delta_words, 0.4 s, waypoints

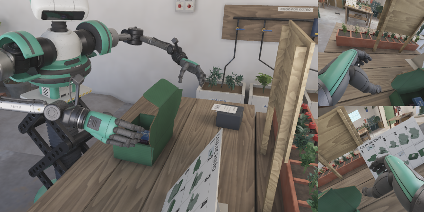R -78 390 721, 74 45 50, 60 -10 -79, 58, tips 15 11 124, 21 83 125, 4 83 125, -13 84 121, -28 86 110. L 146 411 1212, -16 61 -78, -97 5 24, 79, tips 15 0 124, 21 -94 125, 4 -94 125, -13 -94 122, -28 -95 107. Base. Camera 1406, 0 41 91, 100 0 0

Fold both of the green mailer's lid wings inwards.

R right 0 open 1t500500500i500500500m500501500r500500500l500500500 L right 0 close 1t500500500i500500500m500500500r500500500l500500500 B491455551
